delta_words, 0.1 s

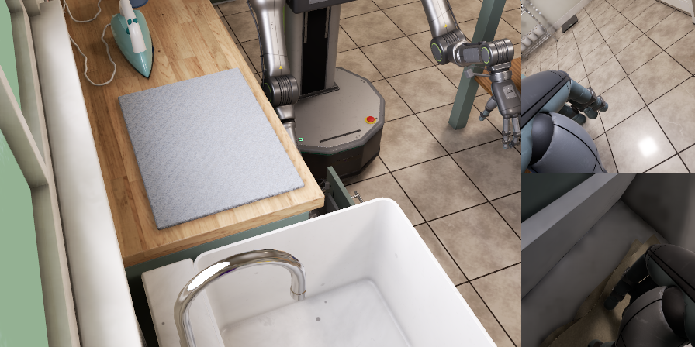R 144 1659 1204, -8 98 19, 43 21 -88, 24, tips 18 27 148, 18 85 149, 8 51 88, -12 48 78, -26 46 71. L 706 1243 1315, 0 100 0, -34 0 94, 114, tips 18 13 147, 25 -124 148, 5 -124 149, -15 -125 145, -33 -123 122. Camera 1879, -2 73 68, 100 3 0

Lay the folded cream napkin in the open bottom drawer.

R left 1 up 1 away 1 open 1t500500500i500500500m500500500r500500500l500500499 L right 0 tipaway 0
